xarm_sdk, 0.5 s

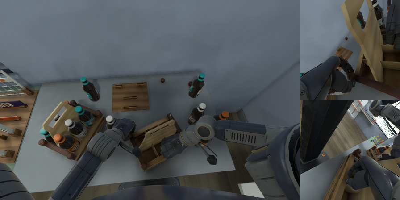R 211 -105 87, 10 4 -99, -36 93 1, 0, tips 15 37 124, 16 58 125, 6 44 74, -9 40 67, -21 39 59. L 306 66 109, 0 0 -100, -90 43 0, 19, tips 14 -29 124, 23 -63 125, 6 -63 125, -10 -40 64, -21 -40 58. Base. Head -6 60. Camera 96 -7 774, 50 -5 -87, -10 -99 0
right.set_servo_cartesian([210.6, -104.7, 86.6, 179.7, 6.1, -158.8])
right.set_gripper_position(0)
right.move_thumb(15.0, 36.8, 124.1)
right.move_index(15.8, 58.2, 125.1)
right.move_middle(6.4, 43.7, 74.5)
right.move_ring(-9.5, 40.2, 66.5)
right.move_little(-21.1, 39.0, 59.4)
left.set_servo_cartesian([306.0, 66.3, 109.4, -180.0, 0.3, -115.6])
left.set_gripper_position(166)
left.move_thumb(14.3, -29.0, 123.9)
left.move_index(23.3, -62.8, 125.2)
left.move_middle(5.6, -62.6, 124.8)
left.move_ring(-9.8, -40.2, 63.6)
left.move_little(-20.8, -39.5, 57.7)
base.move(0.0, 0.0, 0.0)
head.move(-5.7, 60.1)

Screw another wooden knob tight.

right.set_servo_cartesian([211.1, -107.6, 77.6, 180.0, 5.9, -158.7])
right.set_gripper_position(40)
right.move_thumb(17.0, 33.1, 125.4)
right.move_index(15.8, 59.8, 126.3)
right.move_middle(6.4, 43.6, 74.5)
right.move_little(-21.0, 39.1, 59.2)
left.set_servo_cartesian([306.8, 66.7, 110.2, -180.0, 0.1, -130.3])
left.set_gripper_position(27)
left.move_thumb(19.0, -61.3, 110.4)
left.move_index(21.2, -44.8, 119.2)
left.move_middle(5.1, -48.3, 118.1)
left.move_ring(-9.7, -40.1, 59.4)
left.move_little(-20.8, -39.6, 54.0)
base.move(0.1, 0.1, 0.0)
head.move(-5.8, 60.1)
